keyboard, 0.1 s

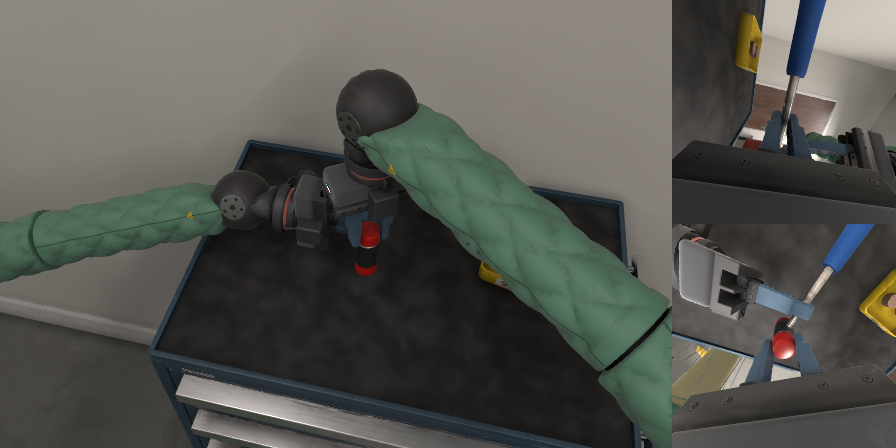R 44 652 524, 0 100 -1, 94 1 35, 30. L 64 691 566, 97 0 -24, 0 -100 0, 10. Camera 817, 0 77 64, 100 0 0

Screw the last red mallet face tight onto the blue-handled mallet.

R> e7 x10 L> x10
